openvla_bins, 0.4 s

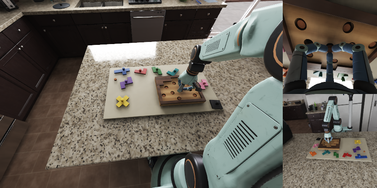R 258 -31 623, 0 54 84, -97 -20 12, 13, tips 0 -14 132, 13 7 132, -13 7 132. Base. Camera 554, 0 -54 -84

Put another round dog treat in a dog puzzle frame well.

128 131 133 128 128 128 0 128 128 128 128 128 128 128 128 128 128 128 128
